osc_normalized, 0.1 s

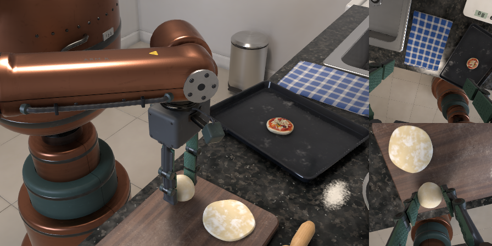R 575 -143 68, 0 0 -100, 0 -100 0, 48. L 631 453 320, 0 0 -100, 0 -100 0, 138. Camera 895 -557 585, -49 65 -59, 80 60 -1

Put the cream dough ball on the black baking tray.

[-0.015, 0.119, -0.001, 0.000, 0.000, 0.000, 0.31, 0.000, 0.000, 0.000, 0.000, 0.000, 0.000, -1.00]
